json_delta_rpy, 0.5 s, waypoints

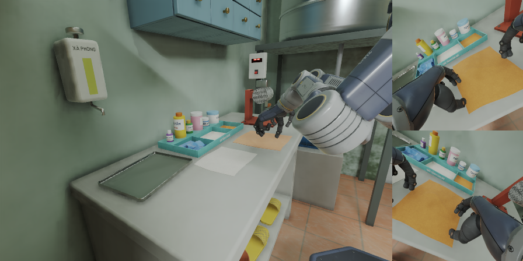R 436 -206 65, 4 20 -98, 100 -3 3, 42, tips 15 18 124, 23 75 125, 7 75 125, -10 40 66, -21 39 59. L 441 -38 63, 2 -19 -98, -100 3 -3, 42, tips 15 -19 124, 24 -75 126, 6 -75 125, -10 -40 66, -22 -39 59. Base. Camera 248 718 312, 57 -77 -29, -81 -58 -5

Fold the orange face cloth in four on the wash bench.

{"right": {"position": {"x": 4.8, "y": 5.7, "z": -1.4}, "rotation": {"roll": -0.2, "pitch": 0.3, "yaw": 0.0}, "grip": 0.43, "thumb": {"thumb_x": -0.3, "thumb_y": -0.2, "thumb_z": 0.4}, "index": {"index_x": -0.1, "index_y": 0.0, "index_z": 0.4}, "middle": {"middle_x": 0.0, "middle_y": 0.2, "middle_z": 0.0}, "ring": {"ring_x": 0.0, "ring_y": 0.0, "ring_z": 0.1}, "little": {"little_x": 0.1, "little_y": 0.0, "little_z": 0.1}}, "left": {"position": {"x": 5.2, "y": 5.7, "z": -2.8}, "rotation": {"roll": -0.3, "pitch": 0.3, "yaw": 0.1}, "grip": 0.44, "thumb": {"thumb_x": 0.2, "thumb_y": -0.5, "thumb_z": 0.3}, "index": {"index_x": 0.0, "index_y": -0.2, "index_z": 0.0}, "middle": {"middle_x": 0.0, "middle_y": -0.2, "middle_z": 0.1}, "ring": {"ring_x": -0.1, "ring_y": -0.1, "ring_z": 0.4}, "little": {"little_x": 0.2, "little_y": -0.1, "little_z": -0.1}}, "base": {"forward": -9.6, "left": -9.6, "turn_left": -0.6}}
